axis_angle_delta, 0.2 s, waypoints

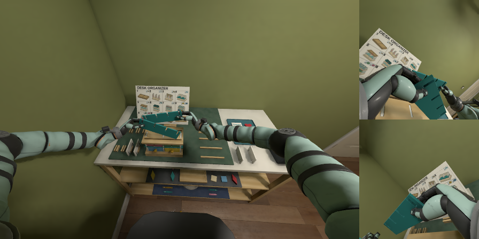R 582 31 1079, 1 100 0, 100 -1 0, 1, tips 14 32 104, 19 46 105, 3 46 105. L 511 208 1079, 0 -100 0, -100 0 1, 1, tips 14 -32 104, 18 -45 105, 4 -45 104. Base. Camera 86 4 1523, 72 3 -69, 4 -100 0

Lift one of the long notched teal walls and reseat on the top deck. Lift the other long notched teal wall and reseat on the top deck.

right position: 0.0 0.0 0.5; rotation: 0.91 -0.24 -0.32 0.1; gripper: 0.0; thumb: 0.2 1.5 -0.6; index: -0.2 -1.0 -0.4; middle: 0.0 -0.5 -0.2
left position: 0.0 0.0 0.5; rotation: -0.99 -0.15 0.07 0.1; gripper: 0.0; thumb: 0.1 -1.4 -0.5; index: -0.2 0.9 -0.4; middle: 0.0 0.4 -0.2
base: 0.0 0.0 0.0
